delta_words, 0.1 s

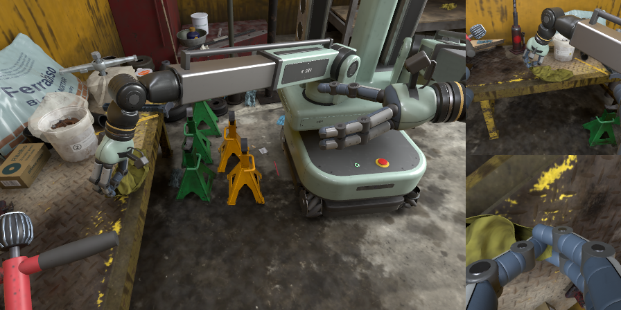R -315 493 425, -38 88 -28, -34 -41 -85, 0, tips 0 -5 146, 12 -1 146, -12 5 148. L 147 265 388, -96 18 20, 20 0 98, 126, tips 0 75 145, 12 -74 147, -12 -74 147. Camera 1024, -3 68 73, 100 4 0

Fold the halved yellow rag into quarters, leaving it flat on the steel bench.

R right 6 down 25 near 36 tipnear 2 ccw 1 tipleft 1t500509496i500496498m500491496 L right 0
